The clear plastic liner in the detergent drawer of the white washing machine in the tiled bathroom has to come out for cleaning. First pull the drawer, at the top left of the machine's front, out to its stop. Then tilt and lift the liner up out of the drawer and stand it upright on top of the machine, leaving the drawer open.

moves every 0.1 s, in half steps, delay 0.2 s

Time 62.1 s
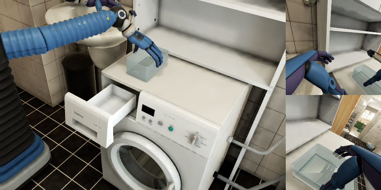C538 R509652517521594527583498445116t516470638i523613641m506613641r489614636e376606442 L466626558565563457437513424116t515527639i523389642m506389642r489389637e393632676

Rt499496497i500504497m500504497
Rt499501501i500500499r501500500
R494486496t500503502i500498501m500498501
R490468489
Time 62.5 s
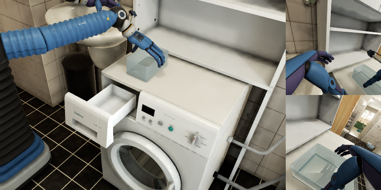C538 R509653517521594527583498445116t515458631i523624635m506624634r489624630e376606442 L466626558565563457437513424116t515527639i523389642m506389642r489389637e393632676

R479452478499502498500e497478480
R468444469501502496500e489474457
R455446457502502493500
R446448443502502493500e474482422
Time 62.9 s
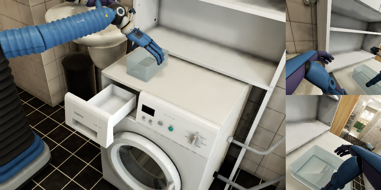C538 R507647515522594527583497444116t515461632i523622635m506622635r490623631e376604438 L466626558565563457437513424116t515527639i523389642m506389642r489389637e393632676

R438454433501502491500e466460410
R435458430500502489500e461456410
R439462437503502490500e461474420
R450472448502502493500e468494439
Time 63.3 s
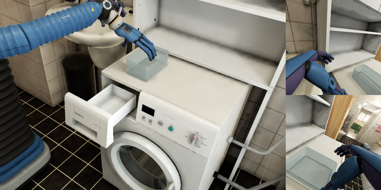C538 R497638504528592527581492443116t515461632i523622636m506622635r490623631e369597420 L466626558565563457437513424116t515527639i523389642m506389642r489389637e393632676

R466478465501502496500e478500463
R484488485e491502486
Re501502504
hold
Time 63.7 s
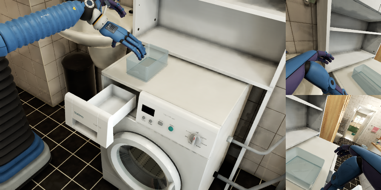C538 R487631493535590527580487441116t515461632i523622636m506622635r490623631e362593404 L466626558565563457437513424116t515527639i523389642m506389642r489389637e392632677

hold
hold
hold
R497496499
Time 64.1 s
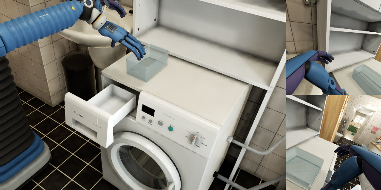C538 R487631492534590527580487441116t515461632i523622636m506622635r490623631e361593404 L466626558565563457437513424116t515527639i523389642m506389642r489389637e392632676

hold
hold
hold
hold
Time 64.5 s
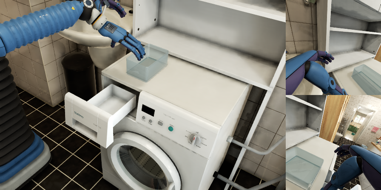C538 R487631492534590527580488441116t515461632i523622636m506622635r490623631e361593404 L466626558565563457437513424116t515527639i523389642m506389642r489389637e392632677

hold
hold
hold
hold
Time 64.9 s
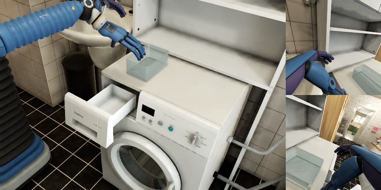C538 R487631492534590527580488441116t515461632i523622636m506622635r490623631e361593404 L466626558565563457437513424116t515527639i523389642m506389642r489389637e392632677

hold
